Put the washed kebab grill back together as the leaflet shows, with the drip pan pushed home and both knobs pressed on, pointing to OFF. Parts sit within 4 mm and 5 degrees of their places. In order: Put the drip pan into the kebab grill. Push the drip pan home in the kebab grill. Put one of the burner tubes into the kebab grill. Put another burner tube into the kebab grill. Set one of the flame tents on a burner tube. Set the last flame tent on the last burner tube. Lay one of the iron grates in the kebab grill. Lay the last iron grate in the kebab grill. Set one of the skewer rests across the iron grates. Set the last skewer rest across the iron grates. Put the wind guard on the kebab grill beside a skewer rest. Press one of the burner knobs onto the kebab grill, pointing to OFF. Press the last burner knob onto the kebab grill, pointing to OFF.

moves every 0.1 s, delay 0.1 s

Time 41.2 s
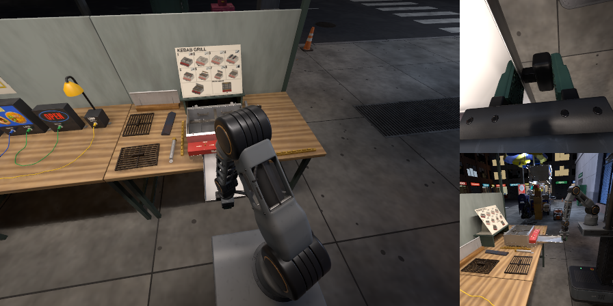C550 R500699332500600501514501401038e510567314 E492550

R499498507
R499498508
R499498507
R499499507
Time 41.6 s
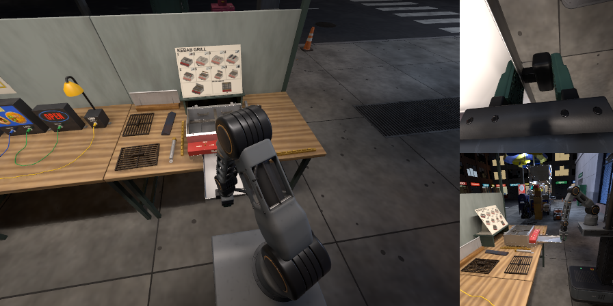C550 R499699335500600501514501401038e510567315 E492550

R499499507
R499499507
R499498506
R499498506
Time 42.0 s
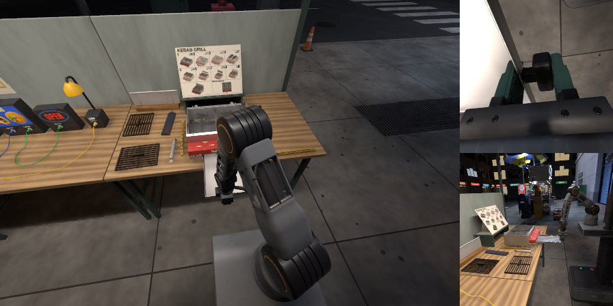C550 R499699337500600501514501401038e511568316 E492550

R499499507
R499499507
R499499506
R499499506
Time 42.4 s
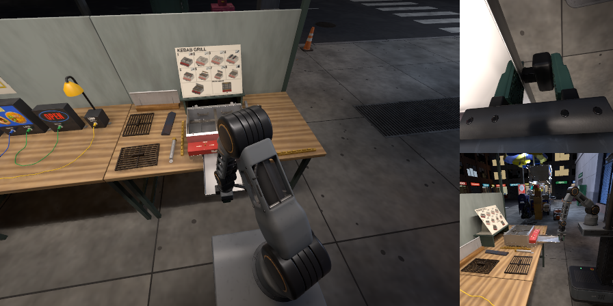C550 R499699340500600501514501401038e511568316 E492550

R499499506
R499498507
R499498506
R499499506
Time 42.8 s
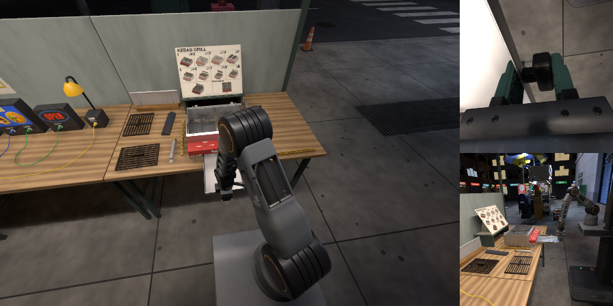C550 R498699342500600501514501401038e512569317 E492550

R499499507
R499498507
R499498506
R499499506
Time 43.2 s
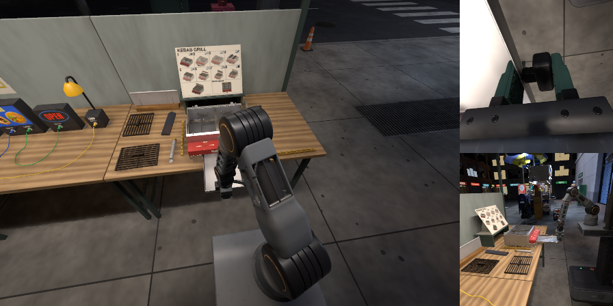C550 R498699345500600501515501401038e512569318 E492550

R499499507
R499498507
R499498506
R499499506
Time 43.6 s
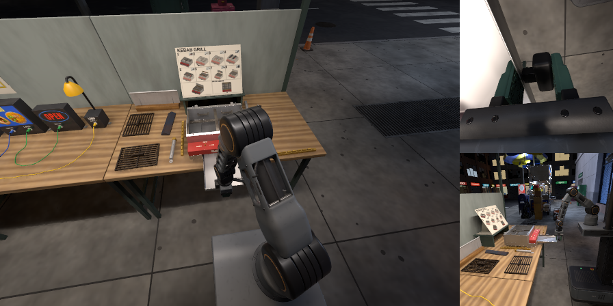C550 R498699347500600501515501401038e512570318 E492550

R499499506
R499499506
R499499506
R499499507
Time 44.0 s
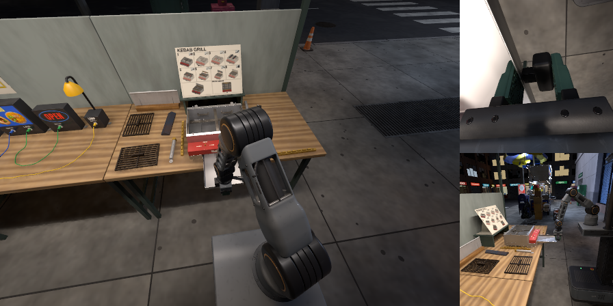C550 R498699349500600501515501401038e512571319 E492550

R499499507
R499498506
R499498506
R499498506
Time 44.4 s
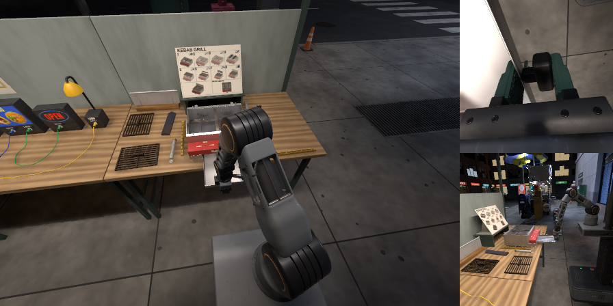C550 R497699352500600501515501401038e513572320 E492550

R499499506
R499499506502499501500
R498499507
R498498507
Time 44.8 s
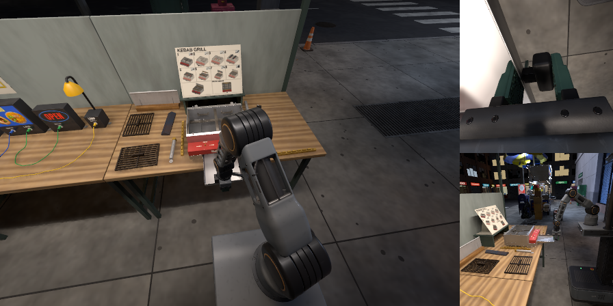C550 R497699354500600501515501401038e513572321 E492550

R499498504
hold
hold
R499499502
R499499504
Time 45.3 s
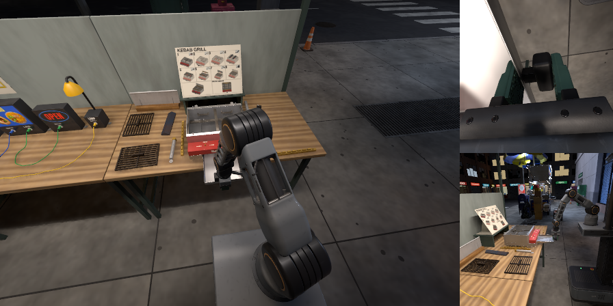C550 R497699356500600501515501401038e513573321 E492550

R499499506
R499498506
R499498506
R499499506
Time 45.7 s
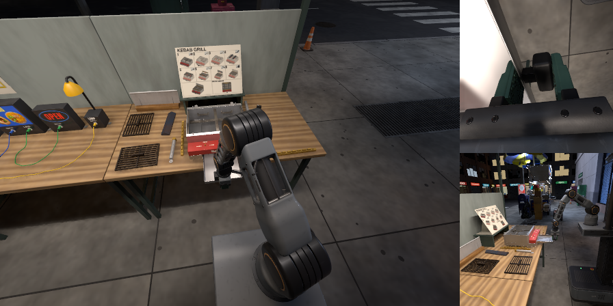C550 R496699358500600501515501401038e513574322 E492550

R499499506
R499499506
R499499506
R499499507
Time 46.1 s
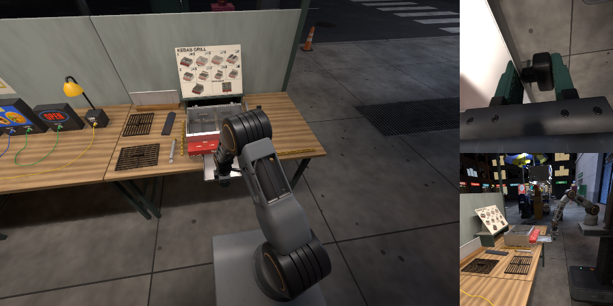C550 R496699360500600501515501401038e513574322 E492550

R499499507
R500499506
R499499506
R499499506
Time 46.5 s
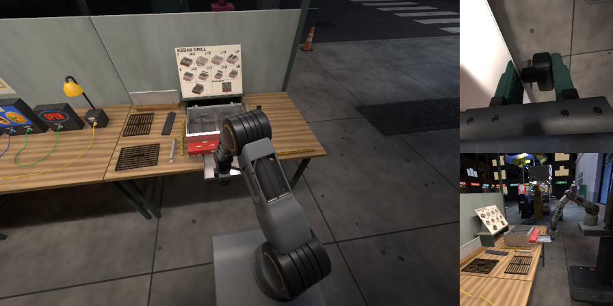C550 R496699363500600501515501401038e514576323 E492550

R499499506
R499499506
R499499506
R500499506
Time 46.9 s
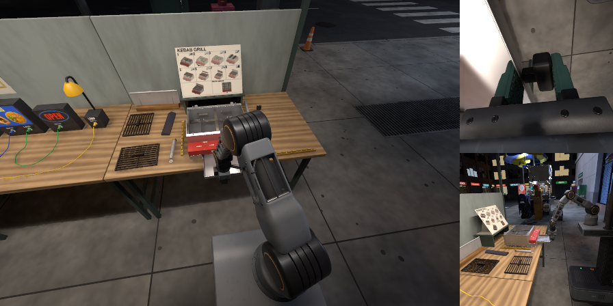C550 R495699365500600501515501401038e514577324 E492550

R500499506
R499499507
R499499507
R499499506
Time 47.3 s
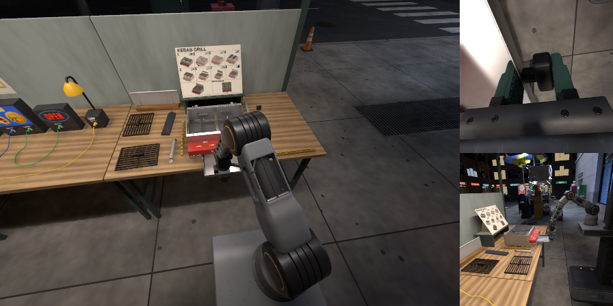C550 R495699368500600501515501401038e514578325 E492550

R500499506
R500499506
R499499506
R499499507501500500500
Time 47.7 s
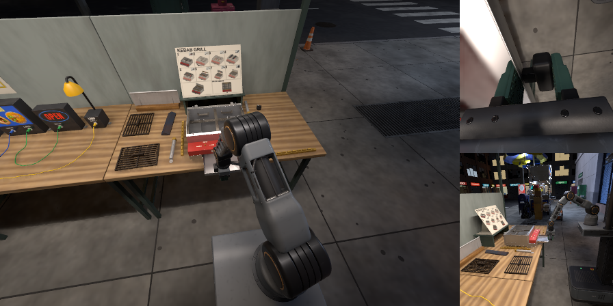C550 R495699370500600501515501401038e514579326 E492550

R499499507
R499499506
R499499506
R499500506
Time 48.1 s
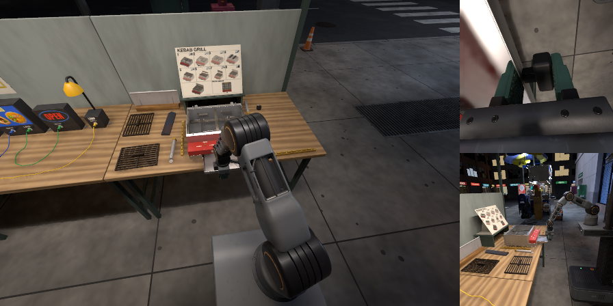C550 R495699373500600501515501401038e514580327 E492550

R499499507
R499499507
R499499506
R499499506
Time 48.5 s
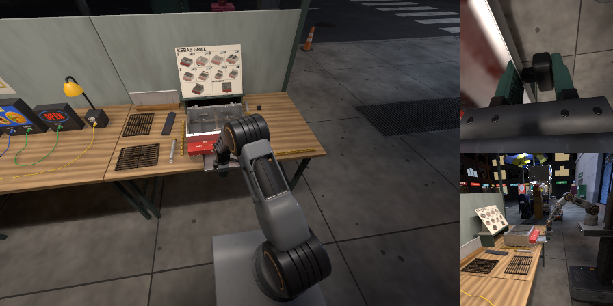C550 R494699375500600501515501401038e514582327 E492550

R499500506
R499499506
R499499506
R499499506
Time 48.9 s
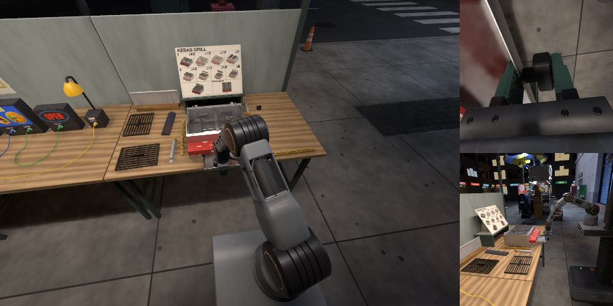C550 R494699378500600501515501401038e514583328 E492550

R499499506
R499499507
R500499506
R500499506
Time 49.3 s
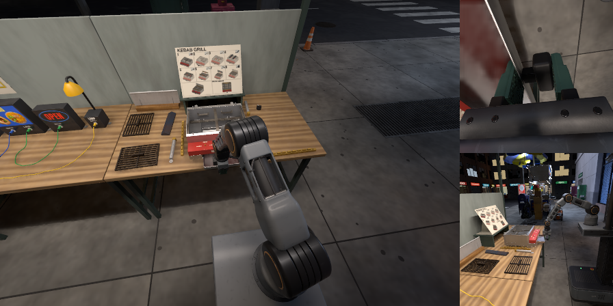C550 R493699380500600501515501401038e514584329 E492550

R500499506
R499499506
R499499506
R499499506
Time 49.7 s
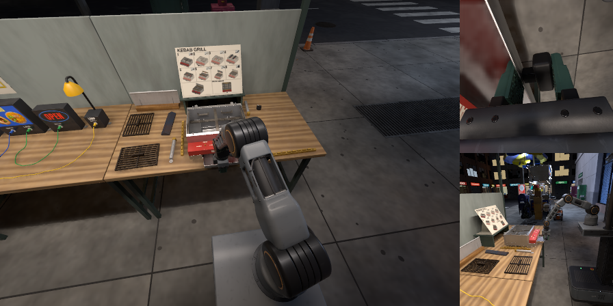C550 R493699383500600501515501401038e514586330 E492550

R500499506
R499499507
R499499506
R499499506
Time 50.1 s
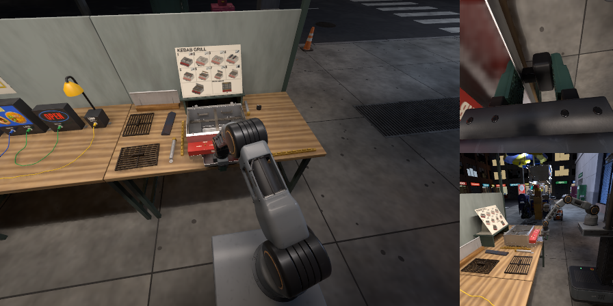C550 R493699385500600501515501401038e514587330 E492550

R499499506
R499499507
R499499507
R499500506
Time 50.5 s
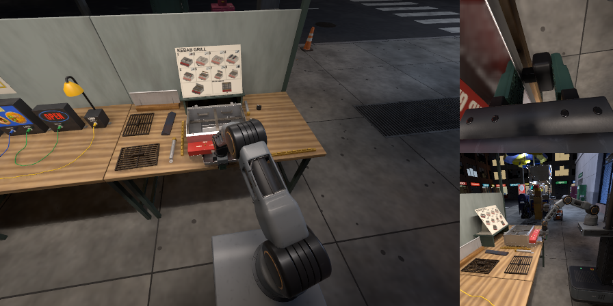C550 R493699388500600500515500401038e514589331 E492550

R499499506
R499499506
R499499506
R499499506
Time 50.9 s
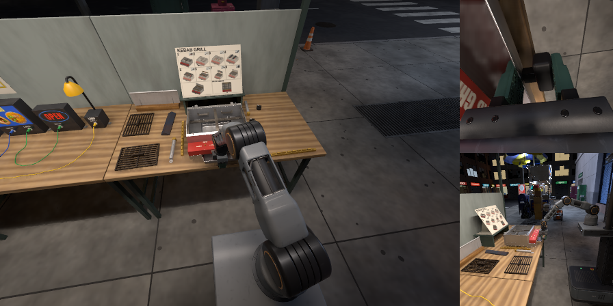C550 R492699390500600500515501401038e514591332 E492550

R499499506
R499499507
R499499505
R500499503
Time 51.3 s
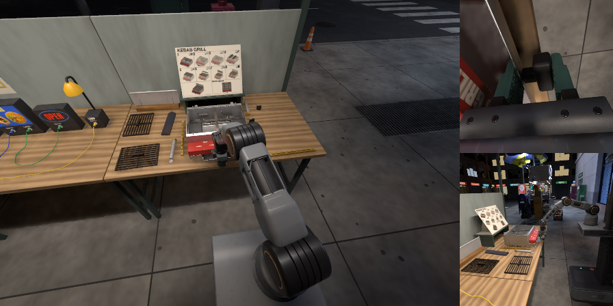C550 R492699392500600501515501401038e514593333 E492550

R500499501
hold
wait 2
R500500500500500500514
R500500500500500500509
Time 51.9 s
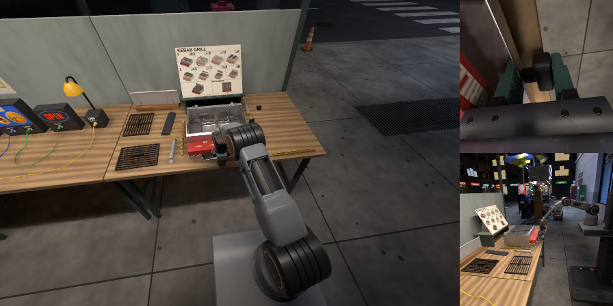C550 R492699393500600500515500401038e514593333 E492550

hold
hold
hold
hold
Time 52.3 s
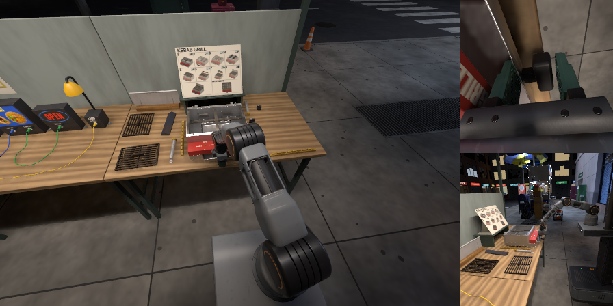C550 R492699393500600500515500401047e514593333 E492550

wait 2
R500497500
R500494500
R500488500
R500484498
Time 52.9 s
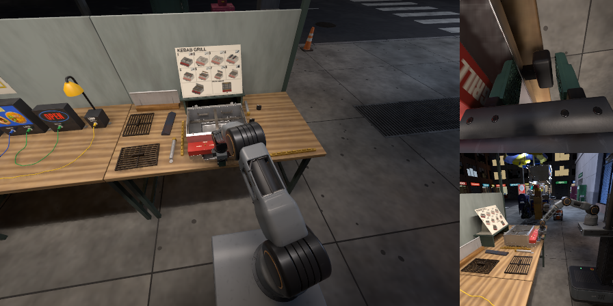C550 R492697393500600501515501401047e514593333 E492550

R501485491499500500500
R502488484
R503494478
R504499475
